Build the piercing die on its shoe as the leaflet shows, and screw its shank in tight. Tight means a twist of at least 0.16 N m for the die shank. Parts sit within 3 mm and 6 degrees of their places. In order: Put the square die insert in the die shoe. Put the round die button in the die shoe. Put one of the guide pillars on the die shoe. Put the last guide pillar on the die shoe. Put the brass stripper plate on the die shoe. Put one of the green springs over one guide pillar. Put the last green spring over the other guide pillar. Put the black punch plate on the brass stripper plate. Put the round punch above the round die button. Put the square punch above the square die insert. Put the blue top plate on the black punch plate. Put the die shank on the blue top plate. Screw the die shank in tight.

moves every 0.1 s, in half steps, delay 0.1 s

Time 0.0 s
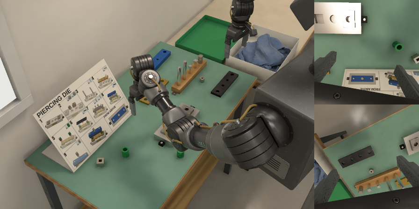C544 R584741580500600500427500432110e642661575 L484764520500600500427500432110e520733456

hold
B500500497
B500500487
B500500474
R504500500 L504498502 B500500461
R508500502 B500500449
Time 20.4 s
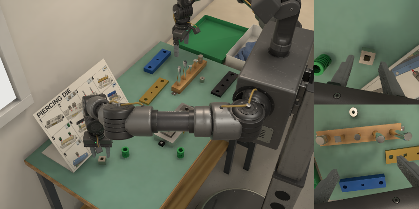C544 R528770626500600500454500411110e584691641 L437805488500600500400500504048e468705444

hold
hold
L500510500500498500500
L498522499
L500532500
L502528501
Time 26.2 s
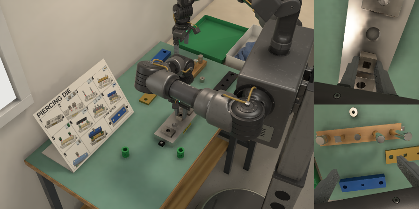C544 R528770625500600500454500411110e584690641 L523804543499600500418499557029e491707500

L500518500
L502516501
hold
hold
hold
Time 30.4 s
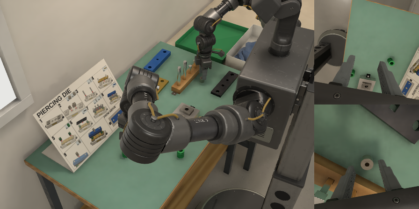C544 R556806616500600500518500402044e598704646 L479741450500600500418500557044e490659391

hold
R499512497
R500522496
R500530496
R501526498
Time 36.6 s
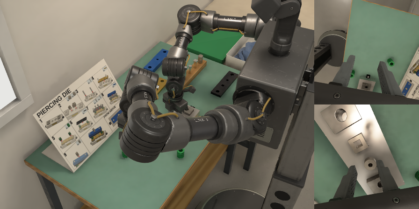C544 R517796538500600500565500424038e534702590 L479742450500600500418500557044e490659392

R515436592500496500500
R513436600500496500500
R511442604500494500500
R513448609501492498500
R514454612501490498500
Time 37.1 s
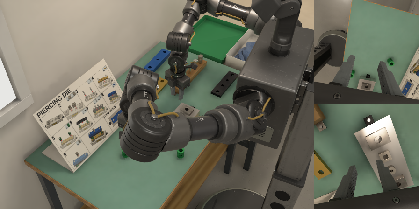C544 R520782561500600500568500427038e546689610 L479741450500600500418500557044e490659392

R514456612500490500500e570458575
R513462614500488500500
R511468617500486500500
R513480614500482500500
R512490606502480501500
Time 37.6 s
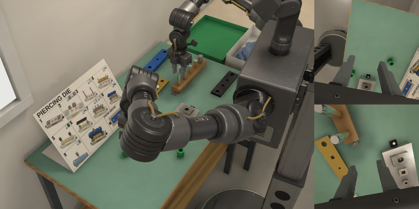C544 R523774588500600499576500435038e563682627 L479741450500600500418500557044e490659392

R513506587503482499500
R509518558501486498500
R505532531500492500500
R500546513e500524504
R500552504
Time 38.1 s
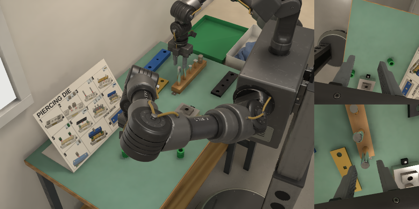C544 R525779601500600500582500443038e570685633 L479741450500600500418500557044e490659392

R500548500
R501536498
hold
R500506500
hold
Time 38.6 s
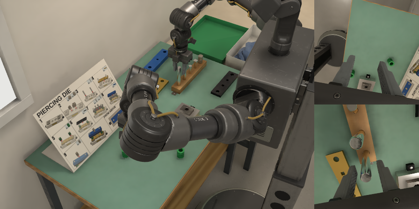C544 R525786601500600500582500443038e569689633 L479741450500600500418500557044e490659392

hold
R500500500500500500470
hold
hold
hold
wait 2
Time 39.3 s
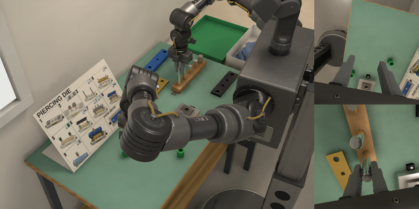C544 R525786602500600500582500443018e569689633 L479741450500600500418500557044e490659392

R500488500
R498470499
R497446496
R500426491
R499422470
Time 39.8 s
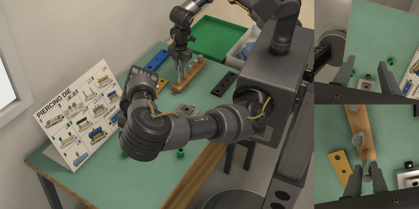C544 R524780601500600500582500443018e570684632 L479741451500600500418500557044e490659392

R496436440e478450473
R491454411e453446450
R486468393e442452438
R485478386e435470432
R483482382e433484429
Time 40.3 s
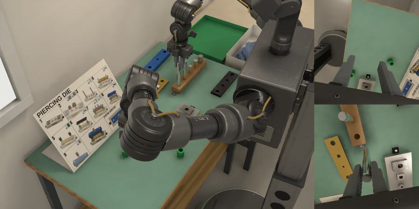C544 R522768584500600500582500443018e560674622 L479742450500600500418500557044e490659392

R482490384e431492423
R476496386e433498420
R476500387e437502415
R475500385e440504410
R476500383e444504405
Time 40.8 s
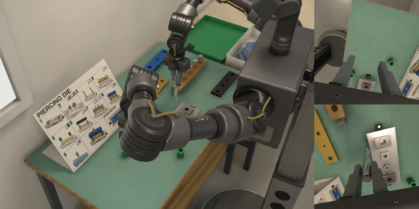C544 R517767557500600500582500443018e544673602 L479742450500600500418500557044e490659392

R473496384e447504400
R472502386e452508398
R472510390e459514399
R477520403e467520410
R481522426
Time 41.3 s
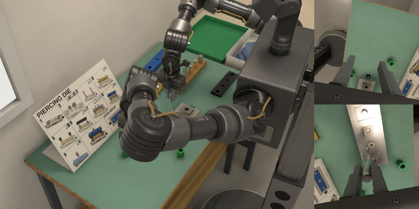C544 R510768530500600500582500443018e533676579 L479742450500600500418500557044e490659392

R487524454
R495530479
R500526496
hold
R502502501
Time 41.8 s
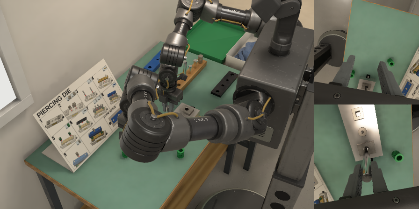C544 R508775521500600500582500443018e531681573 L479741450500600500418500557044e490659392

hold
hold
hold
R501502503
R501504503
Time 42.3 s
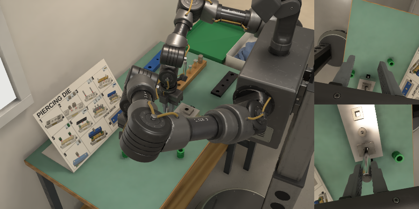C544 R508775521500600500582500443018e531681573 L479741450500600500418500557044e490659392

R499508502
R500508500
R500510500
R502510501
R502508501
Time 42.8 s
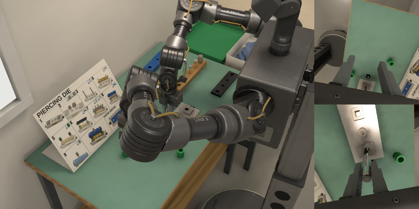C544 R508777522500600500582500443018e530683573 L479741450500600500418500557044e490659392

hold
hold
hold
R500508500
R500520500
R499534502
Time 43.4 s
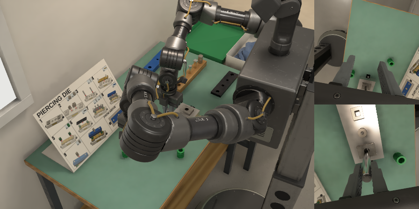C544 R508779522500600500582500443018e530685572 L479741450500600500418500557044e490659392

R499536502
R499530502
R500520500
hold
hold
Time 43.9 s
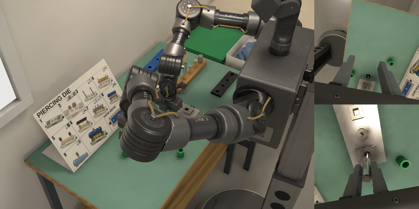C544 R508786522500600500582500443018e529689572 L479741450500600500418500557044e490659392

hold
R499502502500500500518
hold
hold
hold
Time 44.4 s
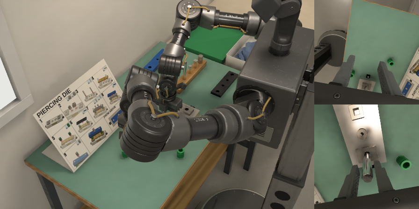C544 R508786522500600500582500443035e529690572 L479742450500600500418500557044e490659392

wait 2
R501488498
R500468500
R501448503e506456505
R502434510
R505434530
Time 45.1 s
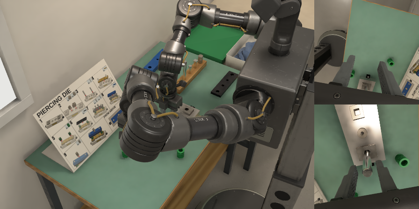C544 R508780522500600500582500443036e530683573 L479741450500600500418500557044e490659392

R509446558
R513462591
R518474612
R523484621e547478604
R528492623e554484603
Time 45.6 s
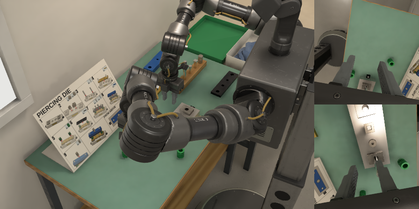C544 R511769540500600500582500443036e538676592 L479742450500600500418500557044e490659392

R530500620e557490597
R529502617
R527502616
R525500620
R526500622
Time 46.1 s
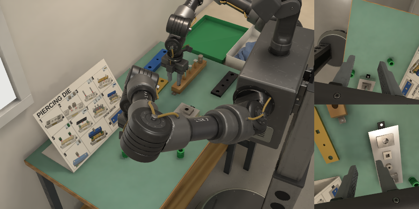C544 R518769568500600500582500443036e553675615 L479741450500600500418500557044e490659392

R529502622e574498575
R534506620e575500569
R539512615e578504563
R543518611
R544520609
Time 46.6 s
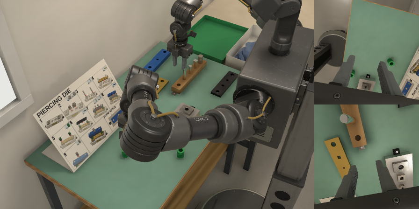C544 R525771596500600500582500443036e571676631 L479742450500600500418500557044e490659392

R537520592
R526526564
R512534535
R503544513
R497548501
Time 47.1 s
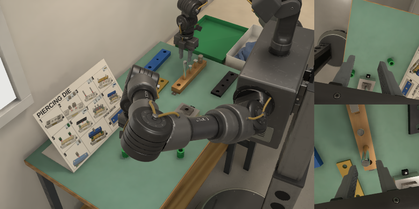C544 R532777613500600499582500443036e580681638 L480741451500600500418500557044e490659392

R499548497e486526497
R501536498
R503518499
hold
hold
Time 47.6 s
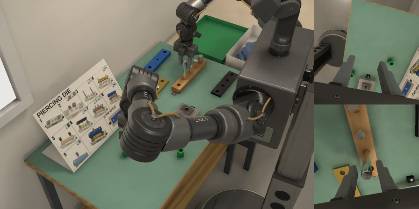C544 R532786613500600500582500443036e578685638 L479741450500600500418500557044e490659392

hold
hold
hold
R500500500500500500473
hold
R500500500
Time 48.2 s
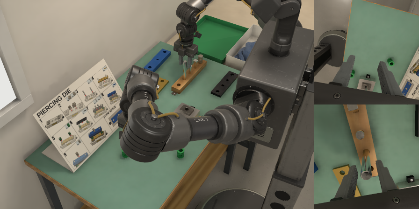C544 R532785613500600500582500443026e578685638 L479741450500600500418500557044e490659392

hold
hold
hold
R500492500
R499474502
R499448497
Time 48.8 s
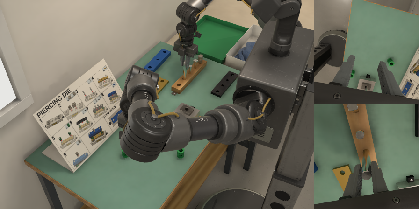C544 R532784613500600500582500443017e579684638 L479741450500600500418500557044e490659392

R498424490
R497420470
R496432440
R497456411e461464470
R495474393e446472460
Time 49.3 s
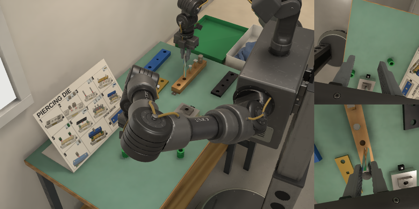C544 R531769603500600500582500443017e577675634 L480741450500600500418500557044e490659392

R500484384e438480454
R505490382e435488450
R509490384e434488445
R510494386e432490439
R510498386e429494431
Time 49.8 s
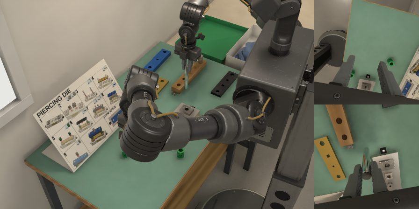C544 R532766576500600500582500443017e561671622 L479741450500600500418500557044e490659392

R505502386e427498421
R497510398e433506424
R490520421e444516437
R488528452e462524459
R495534479e477530479
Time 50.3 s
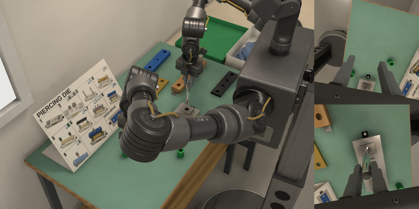C544 R531770554500600500582500443017e547673607 L479742450500600500418500557044e490659392

R499528497e489524495
R502514501e496512500
Re500502500
R501498498
hold
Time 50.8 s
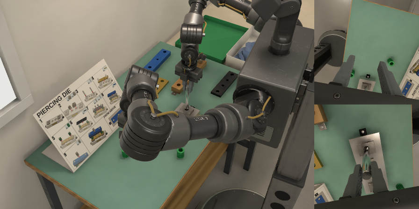C544 R531774554500600500582500443017e545677606 L479742450500600500418500557044e490659392

hold
R499500502
R499504502
R499508502
R499510502
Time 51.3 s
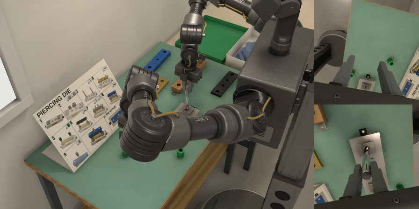C544 R531775554500600500582500443017e545677606 L479741450500600500418500557044e490659392

R502510501
R502510501
R502506501
hold
hold
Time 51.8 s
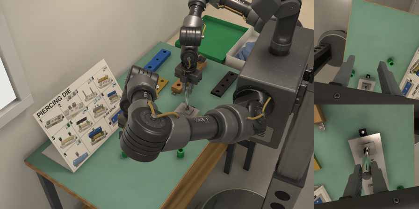C544 R531777554500600500582500443017e545679606 L479741450500600500418500557044e490659392

R500510500
R500524500
R500534500
R500536500
R500528500
R500520500
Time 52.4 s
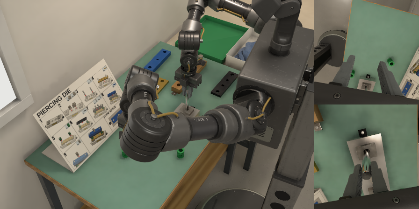C544 R531784554501600500582499443017e543686606 L479741450500600500418500557044e490659392

hold
R500502500
hold
hold
R499502502500500500540
R499502502500500500540
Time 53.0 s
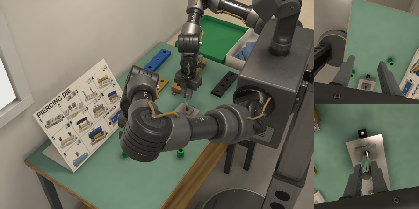C544 R531785554500600500582500443017e543686606 L479741450500600500418500557044e490659392

R499502502500500500540
R500502500500500500540
R500500500500500500539
hold
hold
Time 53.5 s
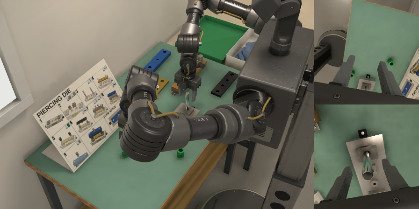C544 R530786554500600500582499443068e543687606 L479741450500600500418500557044e490659392

hold
R500496500
R500480500
R500460500
R496442503e513446502
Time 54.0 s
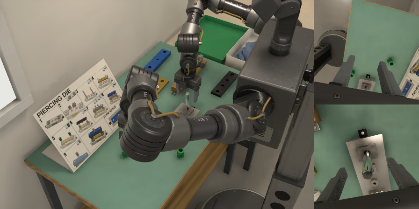C544 R530783554500600500582500443077e544684606 L479741450500600500418500557044e490659392

R490436511
R469448531
R448468555500498500500
R433498576
R426522586500498500500
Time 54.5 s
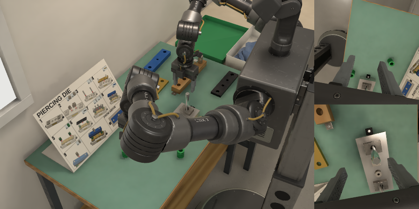C544 R524772561500600500582500443077e549676611 L479741450500600500418500557044e490659392

R428546587500498500500e507532521
R430558583502496501500e499538511
R432566578e492544503
R431568575501496503500e487550496
R432572573
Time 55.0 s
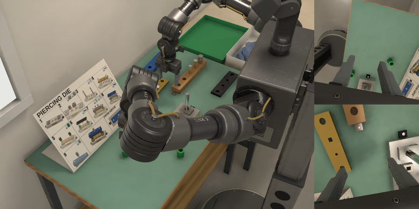C544 R507784581501600500584499445077e549685613 L479741450500600500418500557044e490659392

R436578571499496502500
R445580562
R454576553502498501500
R471564532
R486550515
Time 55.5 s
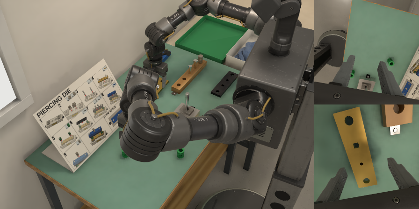C544 R494801596501600499585499447077e544700608 L479741450500600500418500557044e490659392

R496530503
hold
R500502500
hold
hold
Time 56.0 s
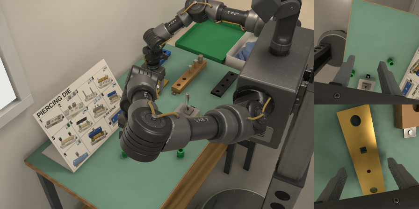C544 R493806597500600500585500447077e543703607 L479741450500600500418500557044e490659392

R500518500
R501534503
R501544503
R498536504
R500524500
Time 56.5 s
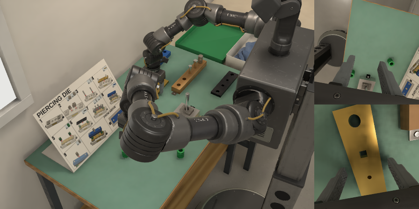C544 R493813598501600500585500447077e543708606 L479741450500600500418500557044e490659392

R500510500
hold
hold
hold
R500500500500500500467
hold
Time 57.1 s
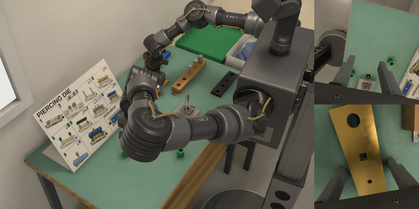C544 R493815598500600500585500447077e543709605 L479741450500600500418500557044e490659392

hold
hold
hold
hold
R500488500
R500470500
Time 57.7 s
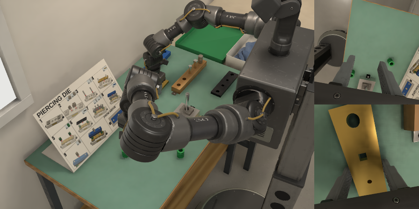C544 R493815597500600500585500447056e543709606 L479742450500600500418500557044e490659392

R503444490
R506416474
R515396452
R520396434499502502500
R525406423
